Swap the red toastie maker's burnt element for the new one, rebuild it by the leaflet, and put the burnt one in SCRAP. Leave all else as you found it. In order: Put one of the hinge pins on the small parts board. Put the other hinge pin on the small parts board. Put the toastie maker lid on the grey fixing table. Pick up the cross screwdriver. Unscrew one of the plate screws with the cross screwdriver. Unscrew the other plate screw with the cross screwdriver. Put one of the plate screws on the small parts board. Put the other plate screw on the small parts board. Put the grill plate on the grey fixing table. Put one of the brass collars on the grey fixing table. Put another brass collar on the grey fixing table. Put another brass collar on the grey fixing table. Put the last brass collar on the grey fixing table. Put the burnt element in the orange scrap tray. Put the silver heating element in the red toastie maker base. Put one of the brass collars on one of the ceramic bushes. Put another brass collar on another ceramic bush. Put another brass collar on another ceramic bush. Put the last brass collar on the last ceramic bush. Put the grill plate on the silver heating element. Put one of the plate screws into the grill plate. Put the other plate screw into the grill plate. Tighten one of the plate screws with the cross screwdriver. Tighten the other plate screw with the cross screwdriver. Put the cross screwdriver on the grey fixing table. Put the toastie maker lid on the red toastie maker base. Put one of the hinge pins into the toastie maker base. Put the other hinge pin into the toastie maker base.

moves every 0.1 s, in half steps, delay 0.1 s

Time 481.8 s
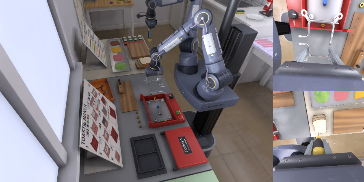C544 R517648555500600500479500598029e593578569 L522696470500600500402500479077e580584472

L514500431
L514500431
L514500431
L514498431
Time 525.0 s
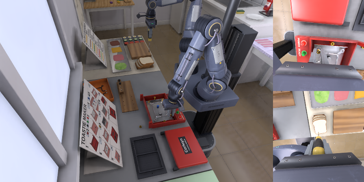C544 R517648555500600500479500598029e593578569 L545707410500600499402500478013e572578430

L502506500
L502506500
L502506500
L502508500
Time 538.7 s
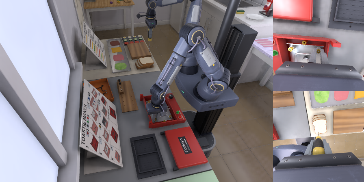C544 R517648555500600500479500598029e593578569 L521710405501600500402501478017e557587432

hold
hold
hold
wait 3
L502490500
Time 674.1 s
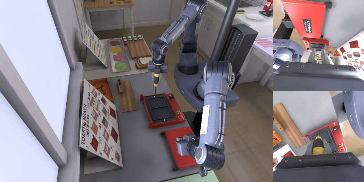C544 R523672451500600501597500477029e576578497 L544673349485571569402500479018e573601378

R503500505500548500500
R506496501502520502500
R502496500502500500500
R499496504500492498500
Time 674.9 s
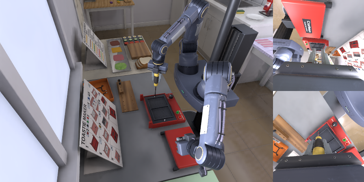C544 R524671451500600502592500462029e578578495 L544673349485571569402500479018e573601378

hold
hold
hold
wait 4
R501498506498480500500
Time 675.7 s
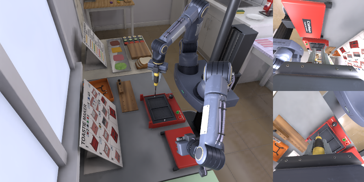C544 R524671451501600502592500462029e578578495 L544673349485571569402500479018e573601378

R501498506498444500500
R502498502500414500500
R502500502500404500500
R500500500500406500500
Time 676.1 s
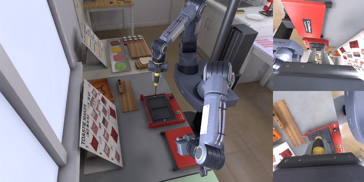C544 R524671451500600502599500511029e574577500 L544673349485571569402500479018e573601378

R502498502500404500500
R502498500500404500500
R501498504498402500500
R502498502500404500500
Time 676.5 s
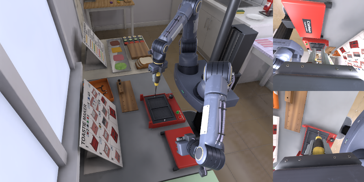C544 R524671451499600501570500571029e569576505 L544673349485571569402500479018e573601378

R502498502500404500500
R502498502500404500500
R502498502500404500500
R500498502500406500500
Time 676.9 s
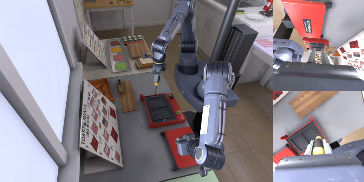C544 R524671451498600500509500600029e564576509 L544673349485571569402500479018e573601378

R502498502500404500500
R501498504498404500500
R501498504498402500500
R502500502500404500500
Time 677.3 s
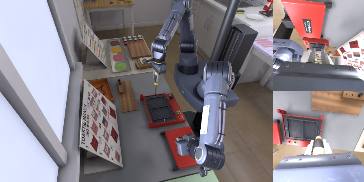C544 R524671451499600498445501583029e558577514 L544673349485571569402500479018e573601378

R500498502500402500500
R502498502500404500500
R502498502500404500500
R502498502500406500500
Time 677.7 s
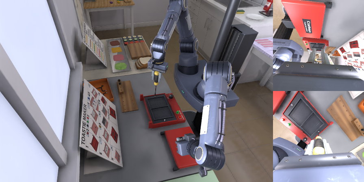C544 R524671451500600498404501529029e553578517 L544673349485571569402500479018e573601378

R502498500500404500500
R502498500500402500500
R504498503500404502500
R501498504498406500500
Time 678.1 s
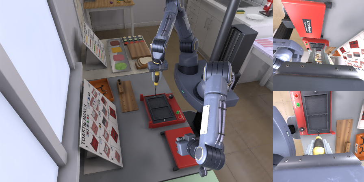C544 R524671451501600499407500462029e548580519 L544673349485571569402500479018e573601378

R501498506498404500500
R502498502500404500500
R502498502500406500500
R502498500500422500500
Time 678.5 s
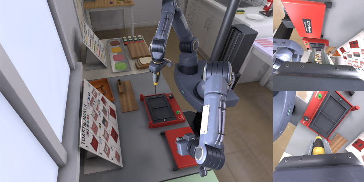C544 R524670451502600499452500412029e543583522 L544673349485571569402500479018e573601378

R502500502500460500500
hold
hold
hold
hold
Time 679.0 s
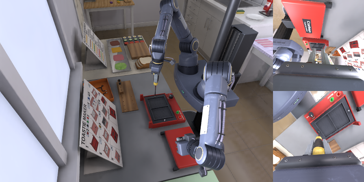C544 R524671451502600500468501405029e542583522 L544673349485571569402500479018e573601378

hold
hold
hold
R502496500
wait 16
R499500504
R499502504
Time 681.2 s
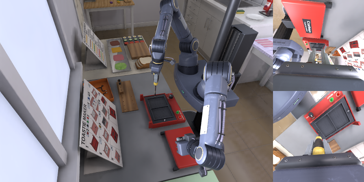C544 R524670451502600500468501405029e542583522 L544673349485571569402500479018e573601378

R502504502
R502504502
R502504502
R502504502
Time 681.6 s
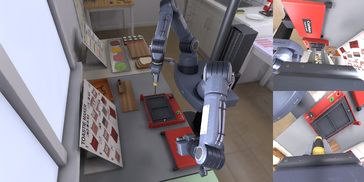C544 R523671451502600500468501405029e542584521 L544673349485571569402500479018e573601378

R502504502
R502504502
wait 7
R502506502
R501506504498512500500
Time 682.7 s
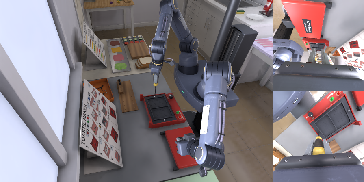C544 R524672451502600500468501405029e542584521 L544673349485571569402500479018e573601378

R501506504498536500500
R502504502500554500500
R502504502500560500500
R502506502500562500500
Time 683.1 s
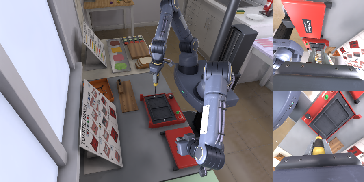C544 R524672451502600499445501417029e544583521 L544673349485571569402500479018e573601378

R502506502500564500500
R502506502500562500500
R502506502500562500500
R502506502500560500500
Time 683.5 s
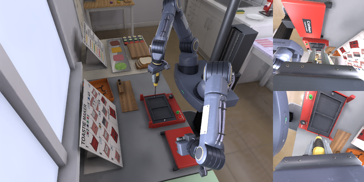C544 R524672451501600499414501448029e547581519 L544673349485571569402500479018e573601378

R502506502500562500500
R502506502500564500500
R502506502500562500500
R502506502500562500500
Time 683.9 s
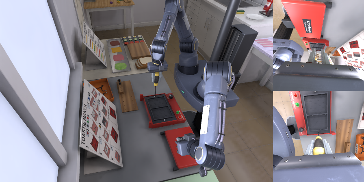C544 R524672451501600499401500489029e550580517 L544673349485571569402500479018e573601378

R502506502500562500500
R502506502500562500500
R502506502500562500500
R501506506498562500500
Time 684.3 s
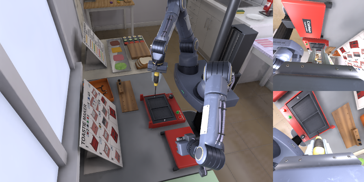C544 R524672451500600499405500532029e553579515 L544673349485571569402500479018e573601378

R505506505498562502500
R502506502500562500500
R504506503500562500500
R502506502500562500500
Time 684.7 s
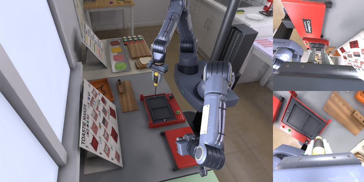C544 R524672451499600499427500568029e556578514 L544673349485571569402500479018e573601378

R502506502500564500500
R502506502500562500500
R502506502500560500500
R501506506498562500500
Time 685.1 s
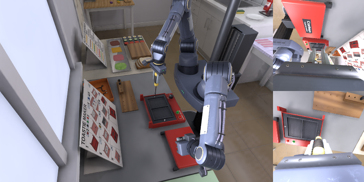C544 R524672451498600500463500593029e559577511 L544673349485571569402500479018e573601378

R501506504498562500500
R502506502500562500500
R502506500502562500500
R502506502500562500500
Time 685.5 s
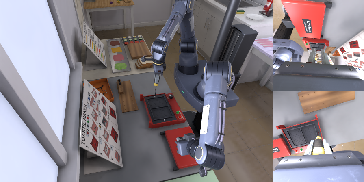C544 R524672451498600500505500600029e562577509 L544673349485571569402500479018e573601378

R501506506498564500500
R502506502500562500500
R501506504500562500500
R501506504500562500500
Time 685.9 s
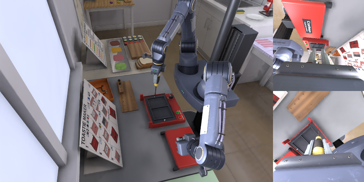C544 R523672451499600501547500588029e565576506 L544673349485571569402500479018e573601378

R506506503500562502500
R502506500502562500500
R501506504500562500500
R502506502500562500500
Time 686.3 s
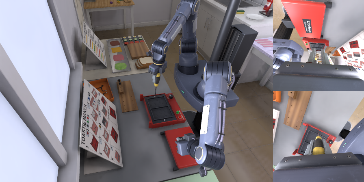C544 R523672451499600502580500560029e569577503 L544673349485571569402500479018e573601378

R506506503500562502500
R501506504500562500500
R502506502500562500500
R502506502500562500500
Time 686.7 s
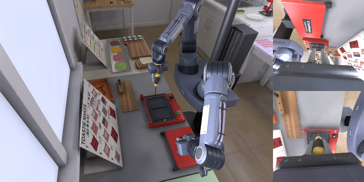C544 R523672451500600501598500521029e572577500 L544673349485571569402500479018e573601378

R501506504500562500500
R501506504500562500500
R501506504500562500500
R506500501502546502500
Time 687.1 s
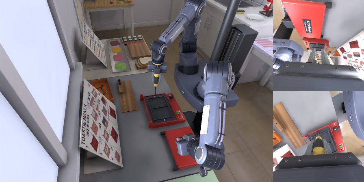C544 R523672451501600501598499478029e575578497 L544673349485571569402500479018e573601378

R506496501502520502500
R501496504500500500500
R499496506498492498500
R502496502500492500500
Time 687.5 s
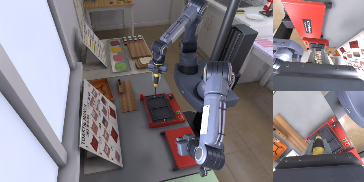C544 R523672451501600501594500466029e576578497 L544673349485571569402500479018e573601378

R504494501
hold
R501494504
hold
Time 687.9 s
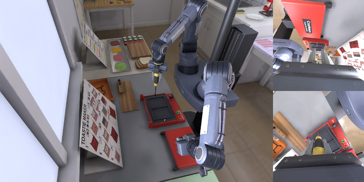C544 R524671451500600502595500468029e576578497 L544673349485571569402500479018e573601378

R502496502
hold
hold
hold
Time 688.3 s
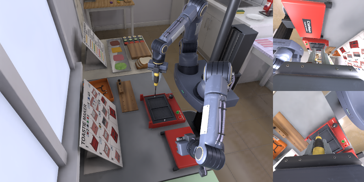C544 R524671451500600502595500468029e576577497 L544673349485571569402500479018e573601378

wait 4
R502498502500480500500
R502498502500444500500
R500498502500416500500
R499498504498404500500
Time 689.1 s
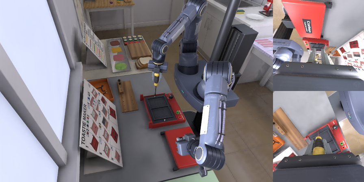C544 R524671451500600502600500493029e574577500 L544673349485571569402500479018e573601378

R501498504498404500500
R502498502500404500500
R502498502500404500500
R500498502500404500500
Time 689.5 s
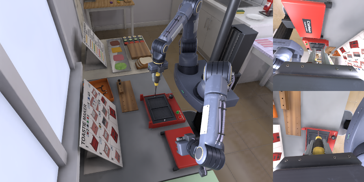C544 R524671451499600501582500558029e568576505 L544673349485571569402500479018e573601378

R502498502500404500500
R502500500500402500500
R502500500500404500500
R500498502500406500500
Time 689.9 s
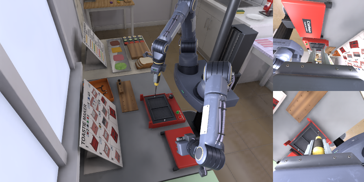C544 R524671451498600501528500596029e563576509 L544673349485571569402500479018e573601378

R502498502500404500500
R502498502500404500500
R502498500500404500500
R502498500500406500500
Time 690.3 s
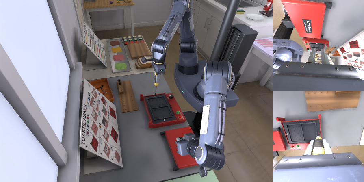C544 R524671451498600499460500592029e558577513 L544673349485571569402500479018e573601378

R502498502500406500500
R503498505500404500500
R501498506498404500500
R501498504498404500500
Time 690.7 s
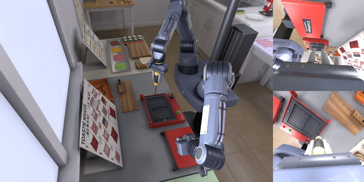C544 R524671451499600499412500547029e553578517 L544673349485571569402500479018e573601378

R502498502500404500500
R502498502500406500500
R502498502500404500500
R500498502500404500500
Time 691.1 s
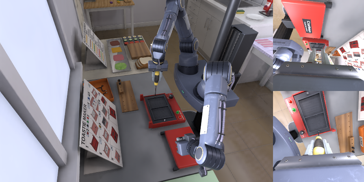C544 R524671451501600498402500480029e548580520 L544673349485571569402500479018e573601378

R500498500500404500500
R502500500500402500500
R502500502500404500500
R505498507498404502500
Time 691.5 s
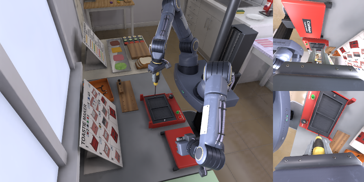C544 R524671451502600499437501422029e543583521 L544673349485571569402500479018e573601378

R501498504498426500500
R502498502500460500500
hold
hold
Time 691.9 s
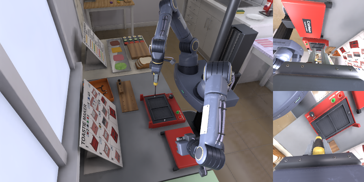C544 R524671451502600500475500403029e541584522 L544673349485571569402500479018e573601378

hold
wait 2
R502502502
R502504502
R502504502
